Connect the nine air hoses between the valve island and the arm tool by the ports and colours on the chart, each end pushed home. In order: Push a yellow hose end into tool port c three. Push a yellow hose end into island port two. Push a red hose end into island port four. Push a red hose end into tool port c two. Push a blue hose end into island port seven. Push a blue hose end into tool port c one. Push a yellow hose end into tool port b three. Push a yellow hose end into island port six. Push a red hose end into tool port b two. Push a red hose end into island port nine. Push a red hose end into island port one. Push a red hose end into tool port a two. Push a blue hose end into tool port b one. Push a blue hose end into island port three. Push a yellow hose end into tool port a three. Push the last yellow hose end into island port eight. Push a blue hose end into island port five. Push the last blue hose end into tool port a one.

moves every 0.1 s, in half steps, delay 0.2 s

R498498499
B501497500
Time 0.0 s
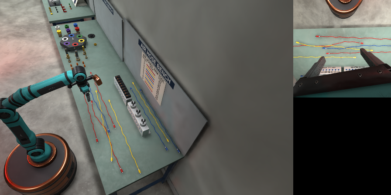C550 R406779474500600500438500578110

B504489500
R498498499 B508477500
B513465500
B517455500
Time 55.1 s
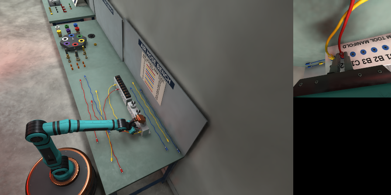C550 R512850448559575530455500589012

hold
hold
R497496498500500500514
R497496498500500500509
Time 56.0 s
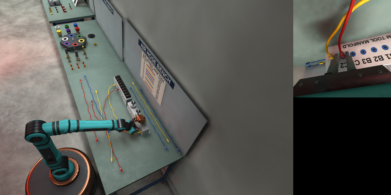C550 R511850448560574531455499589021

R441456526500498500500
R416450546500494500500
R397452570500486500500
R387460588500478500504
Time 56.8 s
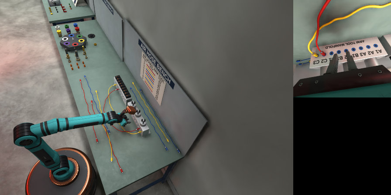C550 R485840467554574539441500581022

R384486618502460501500
R383488620502460501500
R385490621502460501500
R384492622502460501500
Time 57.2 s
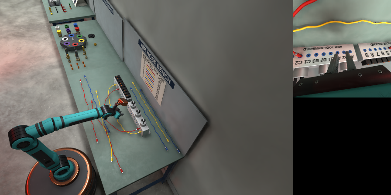C550 R470838483547574548428500569022

R386496622502460501505
R386496622502460501503
R388498622502460501500
R388498622501460503500
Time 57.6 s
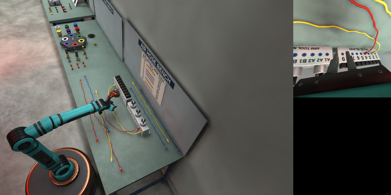C550 R450838504534574557414501551025

R390500623501460503500
R389502625502460501500
R391504626502460501500
R391504626502460501500
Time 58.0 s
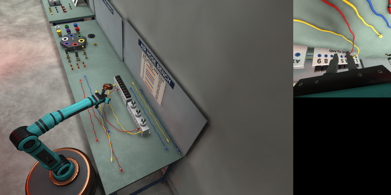C550 R434838523522575563405500532025

R392502624502460501500
R393504623502460501500
R393504623502460501500
R394504621502460501500
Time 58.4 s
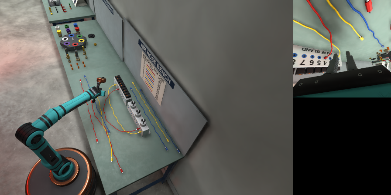C550 R419839540510575566401501514025

R394506624501460503500
R395510622501460503500
R395512622502460501500
R395514622502460501500
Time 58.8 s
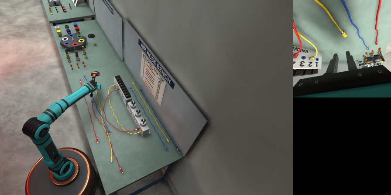C550 R403840558496575566400500494025

R394514621502460501500
R395516622502460501500
R395516622502462501500
R398518621502464501500
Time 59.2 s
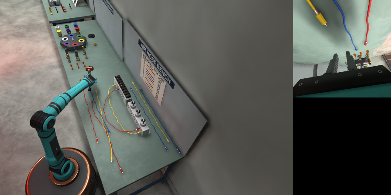C550 R387843577482575564404501473025

R402518619501468503500
R410520612501474503500
R424522597501482503500
R437522577
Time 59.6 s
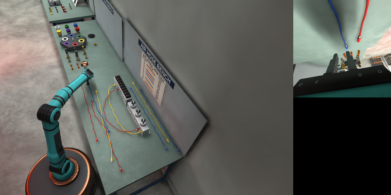C550 R370846598470575559411500455025

R457520551
R472516532
R487512515
R494506506
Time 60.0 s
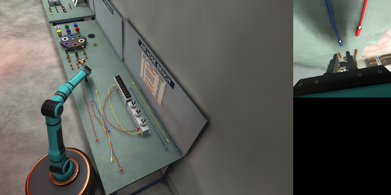C550 R363850606468575558412500453025

R497502501
R498500499
hold
hold
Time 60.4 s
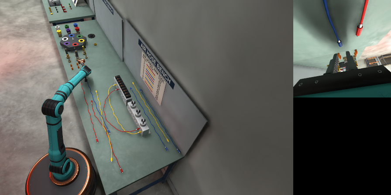C550 R362851607468575559412500453025

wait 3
R500496496
hold
R501496494
hold
hold
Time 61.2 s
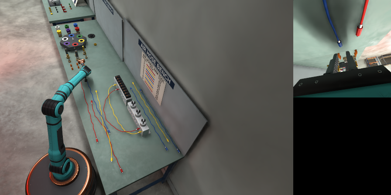C550 R363851607468574559412500453025

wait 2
R501512498
R503526499
R502538501
R500540500
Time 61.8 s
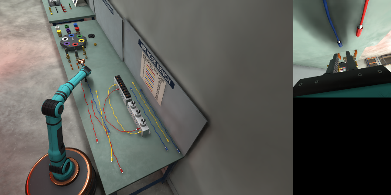C550 R363852607468574559412500453025

R499534497
R500528496
R500522496
R501516498
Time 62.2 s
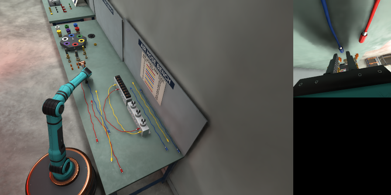C550 R363858607468574559412500453025

hold
hold
hold
R499496497501498498475
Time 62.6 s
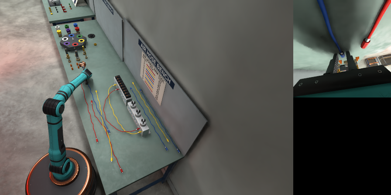C550 R363861607468574559412500453025

hold
hold
R499496497500500500500
R500494496
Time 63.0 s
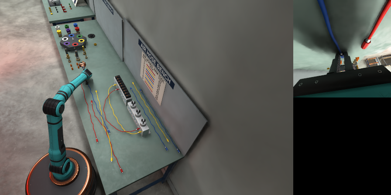C550 R363861607468575559412500452012

R504478493
R512460486
R528436472500506500500
R544420456500514500500
R562418441500526500500
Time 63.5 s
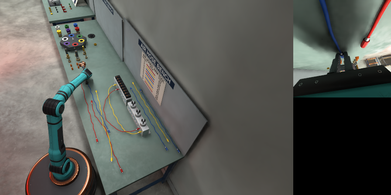C550 R364858606468575558412500452012

R574422427500538500500
R583436421501546498500
R588446415501552498500
R590456411501554498500
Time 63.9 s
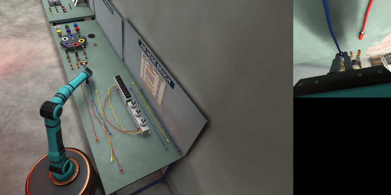C550 R375845596478574563405499468012

R591462409500554500500
R593468410501554498500
R593476410501554498500
R595482411499554497500
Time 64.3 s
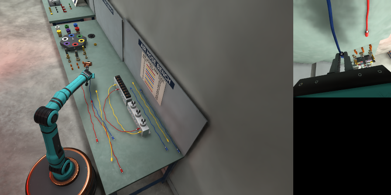C550 R387840585494574567400499492012

R597484411498554499500
R597490411498554499500
R597492411500554500500
R599498412499554497500
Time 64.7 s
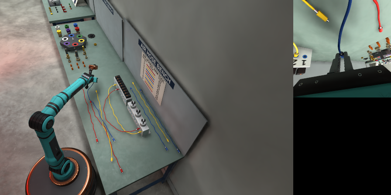C550 R402837571513574566402499520012

R600498414499554497500
R602504415499554497500
R603506416499554497500
R603508416499554497500
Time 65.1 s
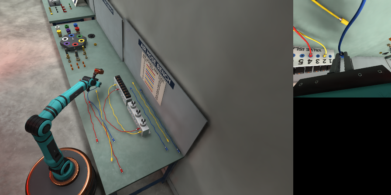C550 R417837558531574559412499547012

R604514419498554499500
R605518422498554499500
R607520426500552500500
R603524433498548499500
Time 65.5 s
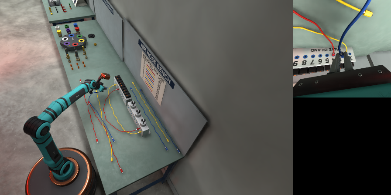C550 R435839545548574546431499572012

R598526441499542497500
R586530455499532497500
R577532466499522497500
R564532477
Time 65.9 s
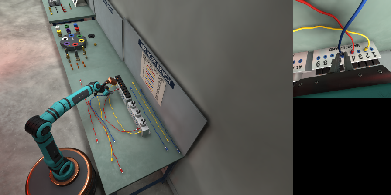C550 R450843535558574534450499586012

R555532485500506500500
R542526494
R531518499
R519512499
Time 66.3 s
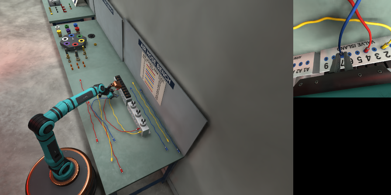C550 R459848533560574531454500589012

R511506502
hold
hold
hold
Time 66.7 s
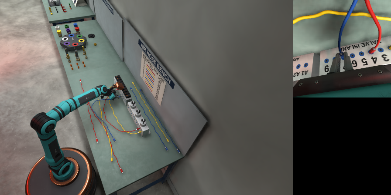C550 R462850533560574531455500589012

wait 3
R501498498
R504498500
R509498501
R511498502
R512496503
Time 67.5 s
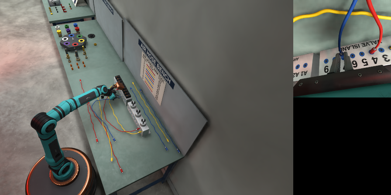C550 R463850534560574531455500589012

R512496503
R511496504
R511498504
R511498504
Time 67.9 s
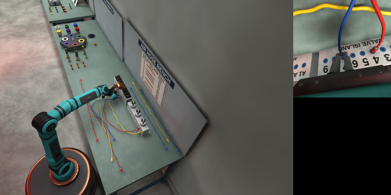C550 R465850534560574531455500589012

R512498503
R514498504
R514498504
R515498506
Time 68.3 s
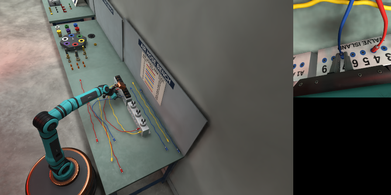C550 R466850535559574531454500589012

R515498506
R515498506
R499498497500500500500
R499498497501500498500
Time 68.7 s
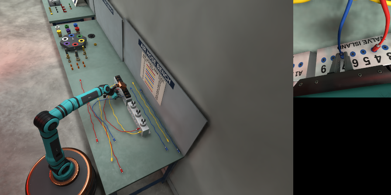C550 R467850536559575530455500589012

hold
hold
hold
hold
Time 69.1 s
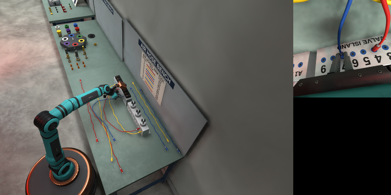C550 R467850536559574531454500589012

hold
hold
R499498495
hold
hold
R499496497500500500500
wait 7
R499496497500500500515
R499496497500500500509
hold
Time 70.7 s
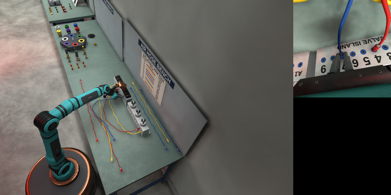C550 R467850536559574531454500589016

hold
hold
R493490492
R483474481500502500500
R474458457500506500500
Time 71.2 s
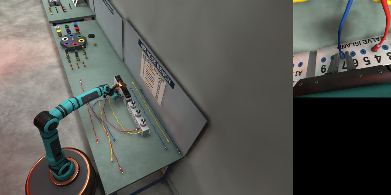C550 R467850536559574531454500589021

R467446428500514500504
R469446401500524500500
R473454387500536500500
R481466381500546500500
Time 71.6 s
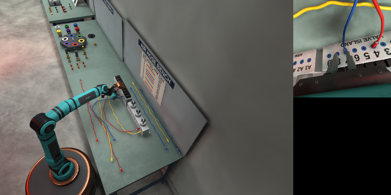C550 R462843525562574526461500592025

R486476379500552500500
R490482377498554499500
R491484375498554499500
R492490373498554499500
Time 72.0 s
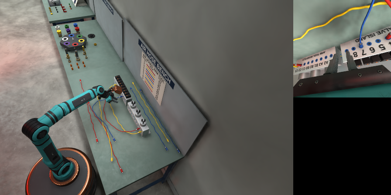C550 R460839509566574512483499599025

R494492374498554499500
R497496376497554501500
R500500375499556502500
R502502376499556502500
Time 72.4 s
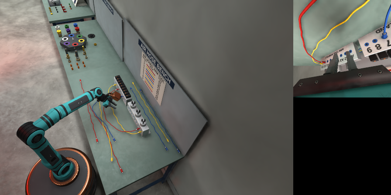C550 R459838490567574493511499599025

R502504376498556499500
R500506375498554499500
R500508375498554499500
R502510376497554501500
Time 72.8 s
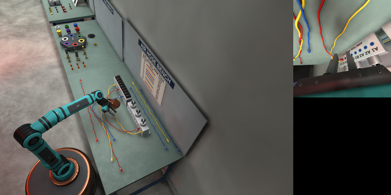C550 R460839471562574474539499592025

R504510377497554501500
R504514377497554501500
R504516377500554500500
R504522377500552500500
